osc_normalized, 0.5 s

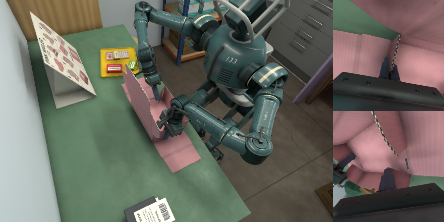R 386 -85 47, -2 53 -85, -17 -83 -52, 0. L 462 107 17, 25 -2 -97, -7 -100 0, 2. Base. Camera 767 487 823, -38 -49 -79, -84 54 7

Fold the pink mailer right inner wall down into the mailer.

[0.140, -0.271, 0.290, 0.241, -0.058, -0.096, 0.73, 0.000, 0.000, 0.000, 0.000, 0.000, 0.000, 0.99, 0.000, 0.000, 0.000]
